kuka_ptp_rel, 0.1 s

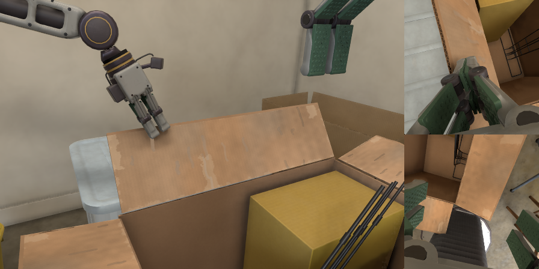R joints 80 8 -60 80 74 -115 65, 573 41 832, 0 0 -100, 0 -100 0, 112. L joints 38 95 -52 107 94 -48 14, 537 506 646, 42 -17 -89, 0 -98 19, 0. Torso joints 73. Camera 332 -100 881, 44 82 -37, 89 -46 2

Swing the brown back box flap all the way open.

L: PTP_REL {A1 -0.02, A2 -0.16, A3 -0.02, A4 -0.58, A5 0.69, A6 -0.18, A7 -0.70}
